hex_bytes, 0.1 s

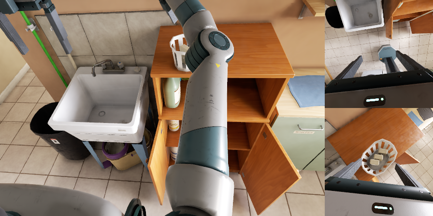R 57 435 808, 34 90 26, 61 0 -79, 128. L -365 313 512, 0 100 0, 99 0 -10, 128. Camera 1385, -7 76 64, 100 9 0

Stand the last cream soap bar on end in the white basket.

7FF7FE7FF8008008000008007FE800800800800000
